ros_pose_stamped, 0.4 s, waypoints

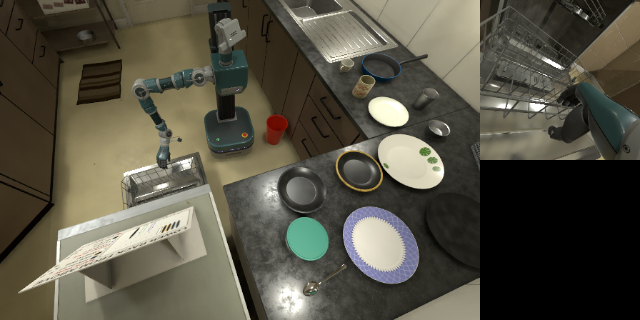R 323 -498 335, 21 -10 -97, 92 -32 23, 52, tips 15 13 124, 21 80 125, 4 80 125, -12 82 122, -27 81 110. Base. Camera 1141 -154 1729, -47 11 -88, 20 98 1
pose: {position: {x: 0.3231, y: -0.4978, z: 0.3347}, orientation: {x: 0.809, y: 0.576, z: 0.056, w: 0.102}}
gripper: {position: 0.0523}
thumb: {thumb_x: 0.0147, thumb_y: 0.0130, thumb_z: 0.1244}
index: {index_x: 0.0210, index_y: 0.0802, index_z: 0.1252}
middle: {middle_x: 0.0038, middle_y: 0.0804, middle_z: 0.1252}
ring: {ring_x: -0.0121, ring_y: 0.0817, ring_z: 0.1218}
little: {little_x: -0.0267, little_y: 0.0809, little_z: 0.1100}
base: {forward: 0.0000, left: 0.0000, turn_left: 0.000}

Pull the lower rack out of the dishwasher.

pose: {position: {x: 0.3169, y: -0.4974, z: 0.3426}, orientation: {x: 0.813, y: 0.574, z: 0.057, w: 0.082}}
gripper: {position: 0.0517}
thumb: {thumb_x: 0.0148, thumb_y: 0.0137, thumb_z: 0.1243}
index: {index_x: 0.0210, index_y: 0.0801, index_z: 0.1251}
middle: {middle_x: 0.0038, middle_y: 0.0802, middle_z: 0.1252}
ring: {ring_x: -0.0131, ring_y: 0.0697, ring_z: 0.1198}
little: {little_x: -0.0290, little_y: 0.0841, little_z: 0.1088}
base: {forward: 0.0001, left: -0.0001, turn_left: 0.000}
